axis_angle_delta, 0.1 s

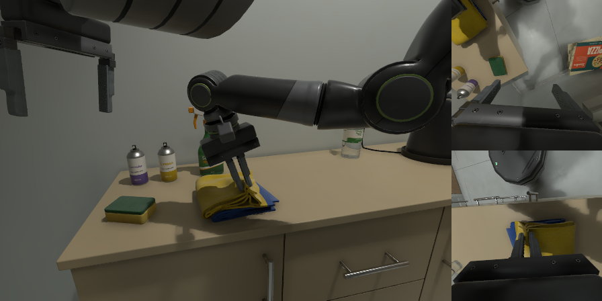R 525 -145 76, -21 -22 -95, 67 67 -31, 10. L 667 103 266, 10 12 -99, -21 97 9, 110. Camera 299 244 286, 55 -79 -29, -83 -56 -4

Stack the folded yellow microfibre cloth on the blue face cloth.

right position: 0.0 0.0 -0.3; rotation: 0.74 -0.65 0.17 0.1; gripper: 0.9
left position: 0.0 0.0 0.0
